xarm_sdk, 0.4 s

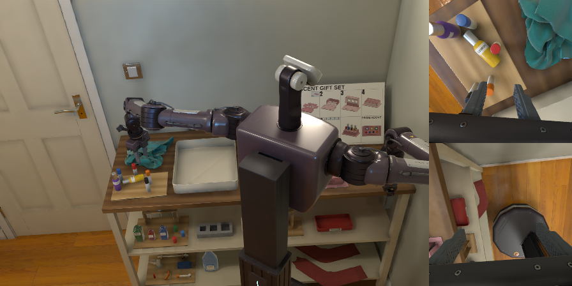R 359 -256 145, 0 0 -100, -81 -58 -1, 110. L 36 746 147, 0 0 -100, 100 6 0, 41. Base. Camera -945 -507 1440, 60 50 -63, 58 -81 -9
right.set_servo_cartesian([358.8, -256.0, 145.0, -179.7, 0.0, -54.4])
right.set_gripper_position(849)
left.set_servo_cartesian([35.9, 746.1, 147.4, -179.9, -0.1, 93.7])
left.set_gripper_position(319)
base.move(0.0, 0.0, 0.0)

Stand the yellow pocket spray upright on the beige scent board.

right.set_servo_cartesian([358.9, -255.9, 145.0, -179.7, 0.0, -54.4])
left.set_servo_cartesian([16.0, 761.5, 153.8, -179.8, 0.0, 109.7])
left.set_gripper_position(350)
